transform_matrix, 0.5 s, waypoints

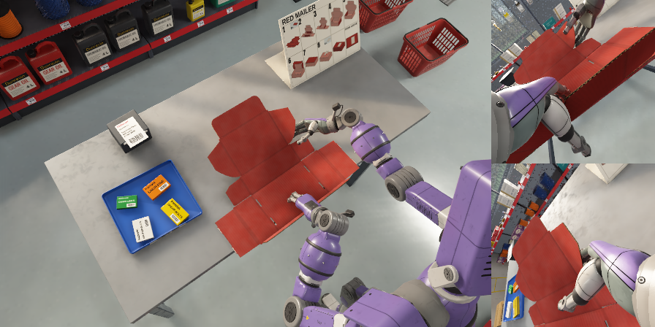R 669 -109 79, 0 97 -25, 78 -16 -61, 85, tips 15 -1 124, 21 99 126, 4 99 125, -12 99 122. L 428 21 16, 1 0 -100, -100 9 -1, 96, tips 15 12 123, 21 -106 124, 4 -107 125, -13 -107 122. Base. Camera 266 486 1235, 32 -29 -90, -58 -81 6
right matrix: 0.628 0.778 0.001 0.669 0.192 -0.155 0.969 -0.109 0.754 -0.608 -0.246 0.079; gripper: 0.085; thumb: 0.015 -0.001 0.124; index: 0.021 0.099 0.126; middle: 0.004 0.099 0.125; ring: -0.012 0.099 0.122
left matrix: -0.091 -0.996 0.012 0.428 -0.996 0.091 0.000 0.021 -0.001 -0.012 -1.000 0.016; gripper: 0.096; thumb: 0.015 0.012 0.123; index: 0.021 -0.106 0.124; middle: 0.004 -0.107 0.125; ring: -0.013 -0.107 0.122
base: 0.000 0.000 0.000

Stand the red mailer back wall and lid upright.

right matrix: 0.582 0.813 -0.018 0.679 0.116 -0.061 0.991 -0.094 0.805 -0.579 -0.130 0.090; gripper: 0.064; thumb: 0.015 0.016 0.124; index: 0.021 0.096 0.126; middle: 0.004 0.089 0.125; ring: -0.012 0.090 0.122
left matrix: -0.093 -0.995 -0.048 0.426 -0.996 0.093 0.004 0.022 0.000 0.048 -0.999 0.003; thumb: 0.015 0.013 0.124; middle: 0.004 -0.109 0.127; ring: -0.012 -0.107 0.122
